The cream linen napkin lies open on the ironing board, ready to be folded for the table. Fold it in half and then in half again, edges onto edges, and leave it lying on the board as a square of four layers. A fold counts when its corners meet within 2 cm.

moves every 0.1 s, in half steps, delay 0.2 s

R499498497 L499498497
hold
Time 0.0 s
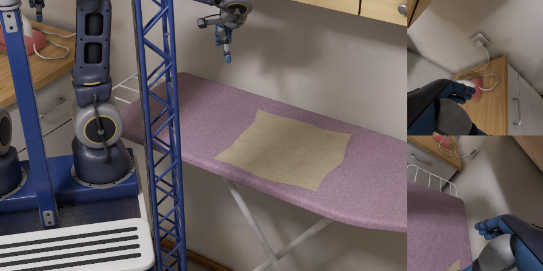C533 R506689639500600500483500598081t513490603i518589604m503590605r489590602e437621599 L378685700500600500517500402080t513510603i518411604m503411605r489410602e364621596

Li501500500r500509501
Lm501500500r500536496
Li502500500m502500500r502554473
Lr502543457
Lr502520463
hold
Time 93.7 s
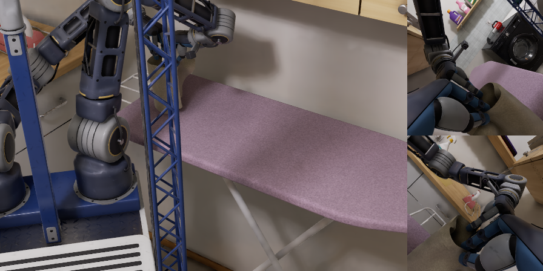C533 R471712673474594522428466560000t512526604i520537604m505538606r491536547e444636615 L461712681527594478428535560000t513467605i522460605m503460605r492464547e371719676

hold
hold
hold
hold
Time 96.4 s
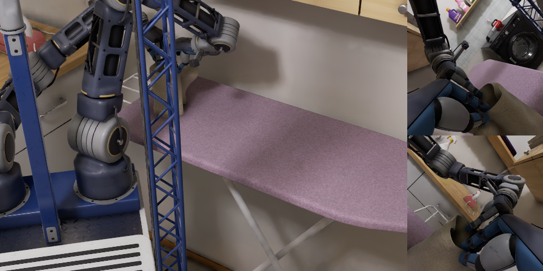C533 R474719671472593523428464560000t512526604i520537604m505538606r491536547e449638620 L463719679527594478427534559000t513467605i522460605m503460605r492464547e371724676

R551522453503498504500e549520514 L554508452504500506500e540496495
R556520451503498504500 L557500450506500507500e544484492
R556520451503500504500 L557498450507500508500e549478490
R553524454503500504500 L557502450507500508500
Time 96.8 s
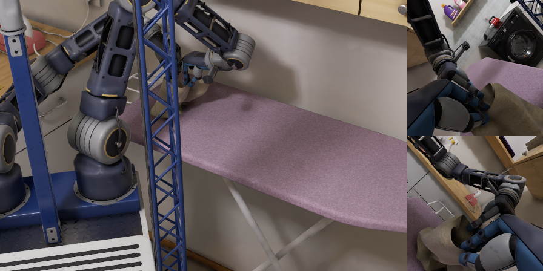C533 R486725661470592525429460558000t512526604i520537604m505538606r491536547e459642624 L476722669523595481426530561000t513467605i522460605m503460605r492464547e380723674

R550530455 L556506452509500509500
R549536457503500504500e561530502 L553510454509500509500
R547542458e566532487 L550514455509500509500
R544544459504500502500e566532474 L547518456508500511500
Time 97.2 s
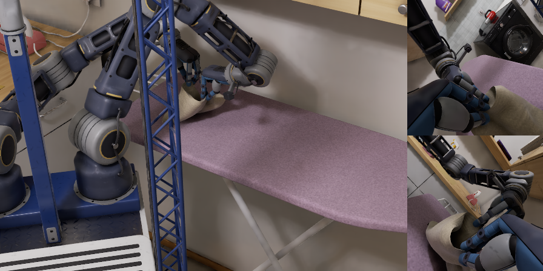C533 R497732652467591527430457558000t512526604i520537604m505538606r491536547e471649626 L488724659516598487425521562000t513467605i522460605m503460605r492464547e390718671

R541546464504500502500e563534466 L543518461510500511500
R537546469503500504500e559534464 L541516464510498511500
R531542473e551534467 L535514468510498511500
R525536474502500501500e542530471 L529508472509500509500
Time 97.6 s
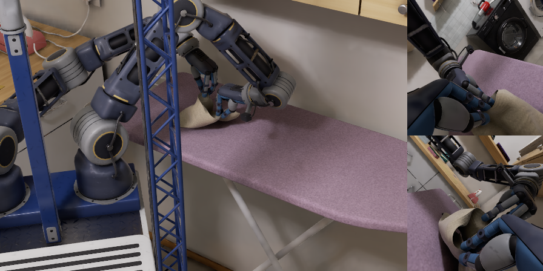C533 R505741645466589529431455557000t512526604i520537604m505538606r491536547e485656619 L496728652509599493423511563000t513467605i522460605m503460605r492464547e401714667

R514520485502500501500e525518481 L517504484506500505500
R503506493
R499498497
hold
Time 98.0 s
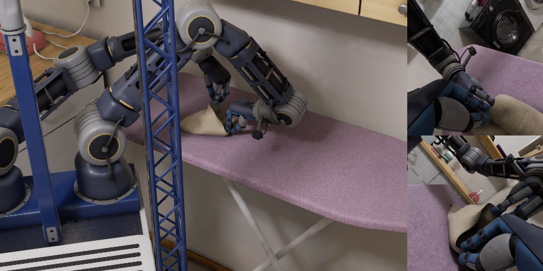C533 R510748641464588530432453556000t512526604i520537604m505538606r491536547e491660615 L501730648503600498423504563000t513467605i522460605m503460605r492464547e406711664

Ri496494497m498491494
R500498496t502515495i498499499m499497496r500499502
R503498495t501504499i502512503m500510500r500498505 L499498497501500503500
R505496494t501495500i503519502m500517500r500498507
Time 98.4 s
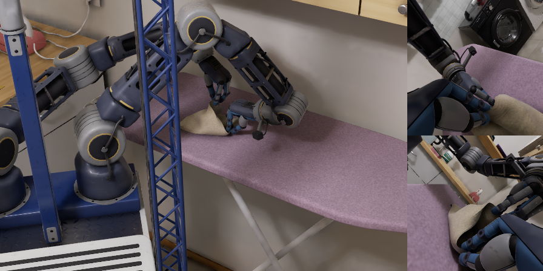C533 R510748641464588530432453556000t512527604i517537604m506538605r492536548e491660615 L501730648503600498423504563000t513467605i522460605m503460605r492464547e406712664

R506496492t501493500i501519501m500519500e506502487
R507496490i500514500m500512501r500500504e507502481 L499498497504500502500
R510494489i500506499m500505500e506500483 L499498497503500504500
R510484487499500497500e496494489 L499496497503500504500
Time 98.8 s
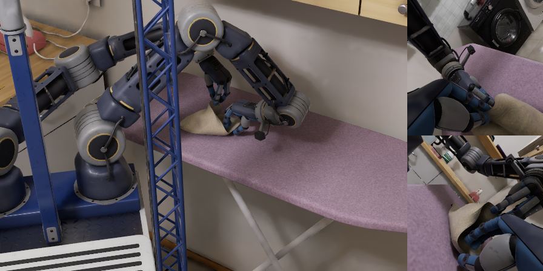C533 R512747640464588530432453556022t513522604i520556606m505557605r492534555e492660612 L501730648501600499423502563000t513467605i522460605m503460605r492464547e407711663

R513472486496500494500 L500498496505500504500
R518460480492502489500 L507506490509502509500
R525452474487502485500 L514516485512500512500
R532450471484504483500 L525528476514500518500
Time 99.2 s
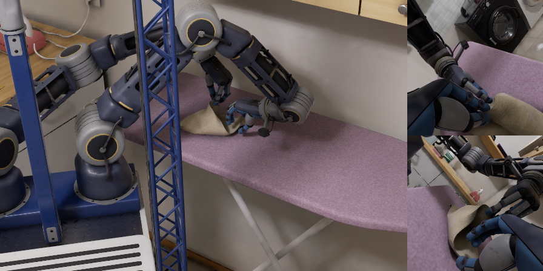C533 R515742637468591527430458558025t513520604i520558605m505558605r492534556e490658611 L502731647497600503423496564000t513467605i522460605m503460605r492464547e409709662

R535452468484506482500t500494500i500507500m500507500 L531536473517500521500
R536460466484510482500t500482500i500519500m500519500 L532542471518500522500e561500451
R532466471483514481500t500479500i500522500m500526500 L531548468519500520500
R527470475482518482500m499530500 L529552467519502520500
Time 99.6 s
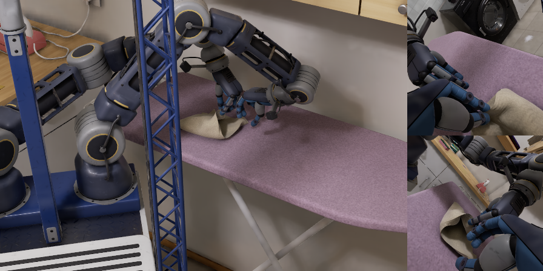C533 R524733629482597517429475566035t513514604i520565606m505557605r492534556e484652609 L507738644483598514424478562000t513467605i522460605m503460605r492464547e419707654

R524476478484518483500m499531497 L524542469517502519500
R512486488489512490500i500506499m499528496 L515524478512502512500
Ri500504499
Ri500501500m501509498
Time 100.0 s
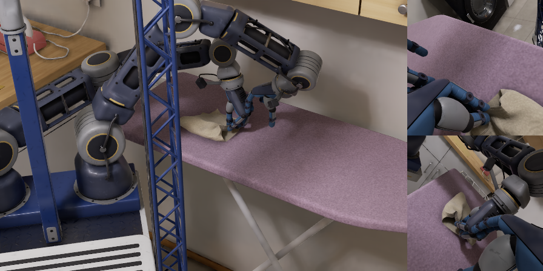C533 R530728625494600507436491576073t513499604i520580605m504588604r492534556e479649608 L512747639472593523428464559000t513467605i523460605m503460605r492464547e428708645

R497500501m501505499
R498500499501500498500m502503500
R505496494495508496500i500499500m502501500 L503496495
R512492488492516494500m501499501 L505496494t502478491i494509496
R512490488492520494500m501496502 L506498492t501487494i496504498m501503497r500500502
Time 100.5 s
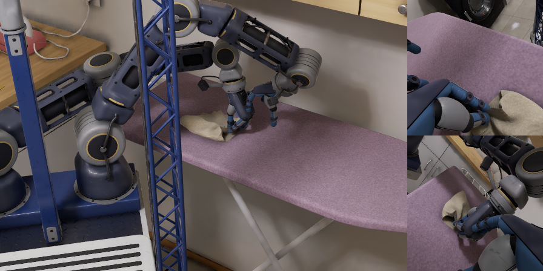C533 R530728624495600506437492577076t513498604i520581605m505591603r492534556e479648608 L512747639472593524428463559000t513467605i523460605m503460605r492464547e429708645

R510490489495522496500m500491502 L505498494t500503498i500493500m501490499r500502505
R506492492496520498500m500491501 L505496494t500514500i501483501m502483500r500502506
R503494493496520498500 L503496493t499517500i500484500m501481500r500502506
R503496495498520499500 L503494493i499487500r500500504
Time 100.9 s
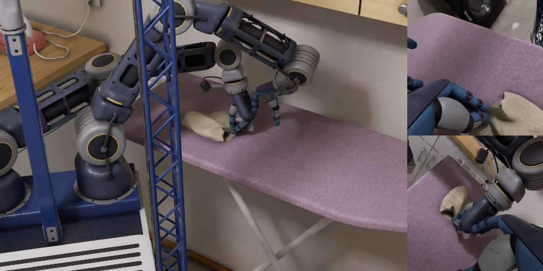C533 R533727622499600501450499587071t513498604i520581605m506584605r492534556e476647607 L514747638471593524428463559005t513469604i521452606m505451605r492466551e431708643

R501496494500518500500 L502490496t500506500i499495499m500495500
R500498496500512500500 L499480497496500498500t500501500
L498468499494500495500
L492454507492494489500
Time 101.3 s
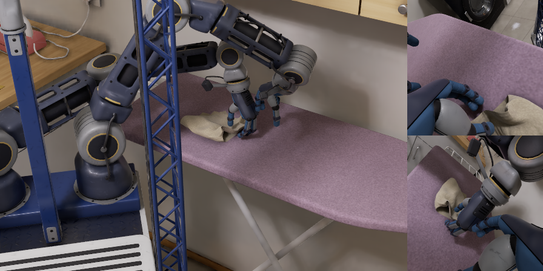C533 R534726621500600500461500592070t513498604i520581605m506581605r492534556e474645607 L514745637472593524428463559030t512482604i520440605m505439605r492466555e431706642

L484444519490488484500t500506500i500494500m500494500e461488539
L476442531487482481500t500508500i500492500m500493500
L469450541485478480500i500494500
L463460551487474481500t500503500
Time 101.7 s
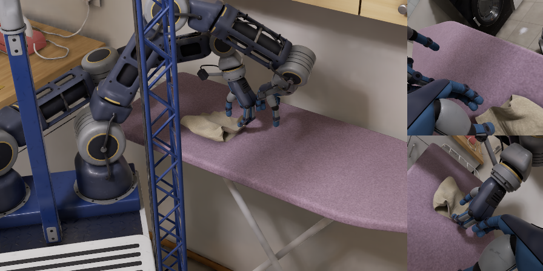C533 R534726621500600500462500593070t513498604i520581605m506581605r492534556e474645607 L512736640479597516422474557035t512484604i520437605m505436605r492466555e424704649

L458472560489472481500e425508560
L455480572493470483500
L451484581494468484500
L451486581495468487500e423504541
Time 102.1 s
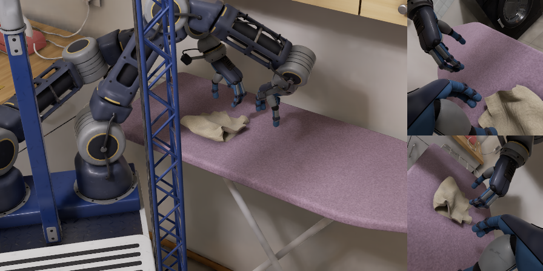C533 R534726621500600500462500593070t513498604i520581605m506581605r492534556e474646607 L504728654493600503408492539043t512489604i520433605m505433605r492466555e408704661

L455492576496470489500e434508533
L463502569500472496500e448506522
L468514562501474498500e461508517
L473532558500476500500
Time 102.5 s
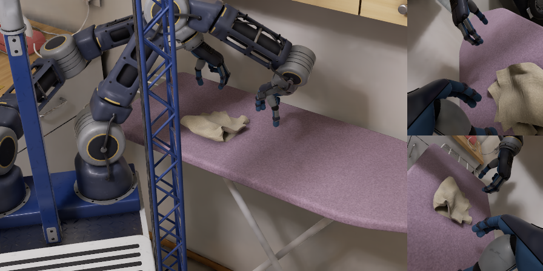C533 R534726621500600500462500592070t513498604i520581605m506581605r492534556e474645607 L495726669500600500402500520043t512489604i520433605m505432605r492466555e393705669

L476538551500480500500
L484526528500488500500
hold
hold
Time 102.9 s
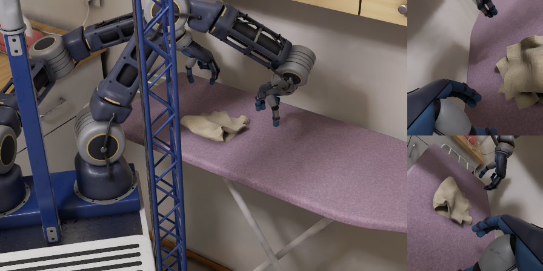C533 R534726621500600500462500592070t513498604i520581605m506581605r492534556e474646607 L490734681500600500400500503043t512489604i520433605m505432605r492466555e387708671

hold
R499498497 L496498489500486500500t501496500i500502500m500501500
L493498481500472500500t501486498i499506499m500506499r500500499
L491498478500466500500t501494500i499503500m500503500r499500500e479480501
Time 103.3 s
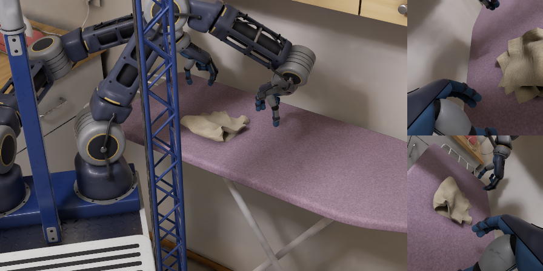C533 R534726621500600500462500592070t513498604i520581605m506581605r492534556e474646607 L490734681500600500400500499043t512488604i520433605m505433605r492466555e386707671

L491500478501464498500t501486498i499507500m500507499r500500498e482480500
L490502480501462498500t499506501i500498501m500499501r500500501e486474498
L492502479500464500500e494472495
L493500481500470500500e498476495
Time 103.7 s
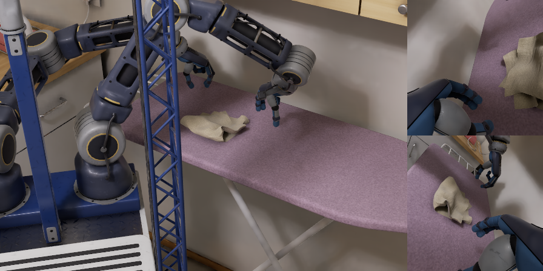C533 R534726621500600500462500593070t513498604i520581605m506581605r492534556e474646607 L488734677501600500404501472026t513477603i519439605m505438605r492466554e382702671

L494500484500476500500e500484496
L494500488500478500500
L494500488500480500500
L495500487500478500500
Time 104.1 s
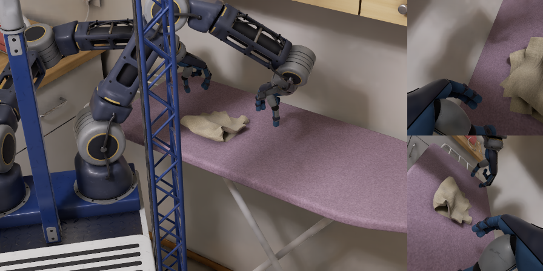C533 R534726621500600500462500592070t513498604i520581605m506581605r492534556e474646607 L487735674501600500411501454038t512486604i519435606m505436606r492466556e382698670

L495502487502476501500
L495502487502476501500
L495502487501476498500e509492495
L493504486501476498500
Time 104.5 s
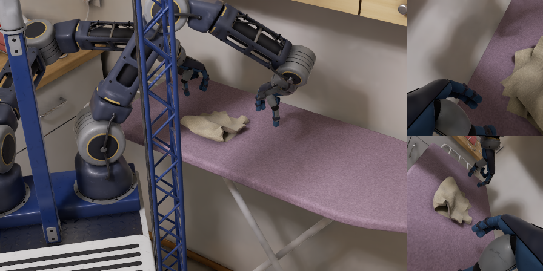C533 R534726621500600500462500592070t513498604i520581605m506581605r492534556e474645607 L486735671500600501421501439038t512486604i519435606m505436606r492466556e383694669

L493504486500476500500
L494504488500474500500
L495506487500474500500
L494512484500470500500
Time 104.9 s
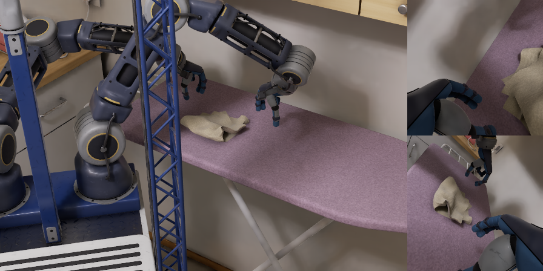C533 R534726621500600500462500592070t513498604i520581605m506581605r492534556e474645607 L485737669501600501434502425038t512486604i519435606m505436606r492466556e386692667

L494518484502466501500e527500491
L497530483502472501500
L500542487500480500500
L506544487500488500500
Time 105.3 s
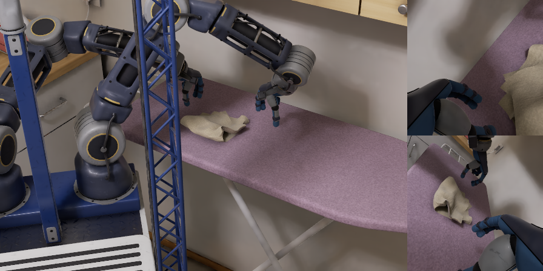C533 R534726621500600500462500592070t513498604i520581605m506581605r492534556e474646607 L484741666501600502452502412038t512486604i519435606m505436606r492466556e391691665

L510540487
L510530489
L506520492t501503500i500498500m500497500
L504510495500506500500e500514504
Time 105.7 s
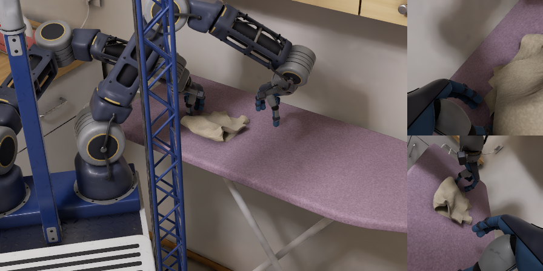C533 R534726621500600500462500592070t513498604i520581605m506581605r492534556e474646607 L486750664500600502457502410038t512486604i520435606m505436606r492466556e395695665

L504506500500510500500t502506501i500495500m500495500
L504506502500512500500t503507501
L504506502500510500500t503508500i501494499m500496499
L503506499500510500500t504508500m500497500
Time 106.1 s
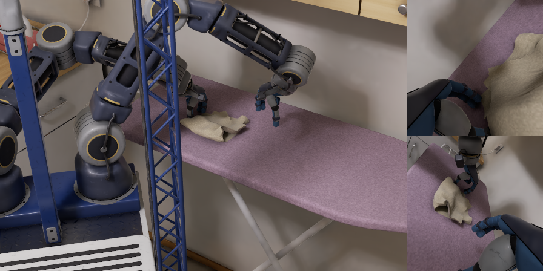C533 R534726621500600500462500592070t513498604i520581605m506581605r492534556e474646607 L487751664501600502451502413045t510489605i519431606m505431606r492466556e395696666

L503506499501510498500t504510500i500495500m500495500
L504504500501508498500t504510500
L504506500500508500500t505512499i500496500m500496500
L503506499502508501500t505512499m500497500
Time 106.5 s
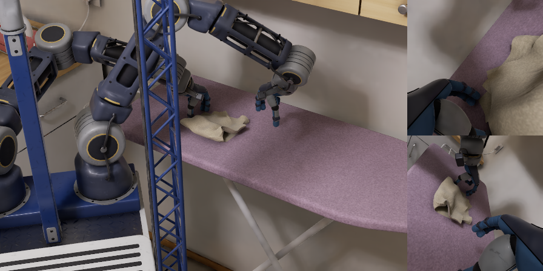C533 R534726621500600500462500592070t513498604i520581605m506581605r492534556e474646607 L488751665501600501446501416056t511494604i520425605m505426605r492466556e394697666

L503504499503506499500t505513499i500496500m500495500
L503504499501506498500t504511499
L504504500501506498500t503511498i500495500m500495500
L504504500500506500500
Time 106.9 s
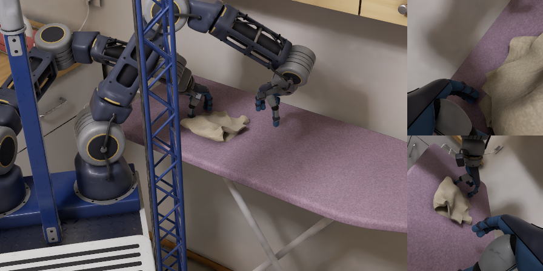C533 R534726621500600500462500592070t513498604i520581605m506581605r492534556e474646607 L489751666501600501442502419071t514505604i520421605m505421605r492466556e393697666

L503504499t501505499m500496500
Lt500501500
L501502498500502500500t498494501m501496500
Lt497492502m501495500
L499502497500502500500t497491502
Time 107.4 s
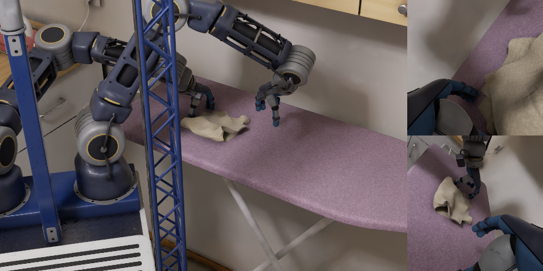C533 R534726621500600500462500592070t513498604i520581605m506581605r492534556e474646607 L490751666501600502440502420080t515511603i520418605m505419605r492466556e393697666

Lt497491502
L498500499
L497492501t498491501
L497484501t499493501i500501500
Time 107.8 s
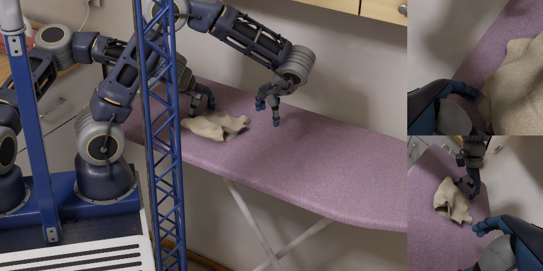C533 R534726621500600500462500592070t513498604i520581605m506581605r492534556e474646607 L490751666501600501439501421078t513507604i520418605m506415605r492466556e394697666

L499484497501498498500t500485502i499508501m500508501r500500499
L498490495t501496500i500505500m500505500r500500499e500500500
L494494493500494500500i500504500m500505500r500501500e502502501
L491496491502492501500t500497499i500503500m500509500r500500501
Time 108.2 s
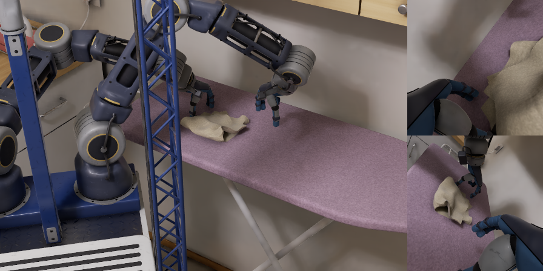C533 R534726621500600500462500592070t513498604i520581605m506581605r492534556e474646607 L490749666501600501440502420060t513495605i520424606m506420605r492466555e393696666

L491496487502492501500t500499499i500504500m500505500
L490496489500490500500t500492500i500510500m500509500
L490496489500490500500t500497500i500509500m500505500
L492496489500492500500t500496500i500504500m500505500
